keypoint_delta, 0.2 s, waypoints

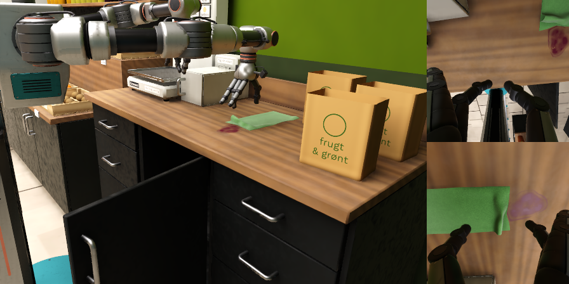R 127 294 1253, 0 100 0, -76 -1 -65, 100, tips 0 -59 145, 23 101 131, 0 58 147, -23 101 131. L -120 190 1347, 0 100 0, 49 0 -87, 20, tips 0 20 145, 23 -98 133, 0 -18 147, -23 -100 132. Base. Camera 1264, 1 34 94, 100 -2 0

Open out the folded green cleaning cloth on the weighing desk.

R499502502496500495502500502t500504500i500502499m500495500r500502499 L499500501503501495495501504t500504500i500495495m500495500r500496497 B500500500
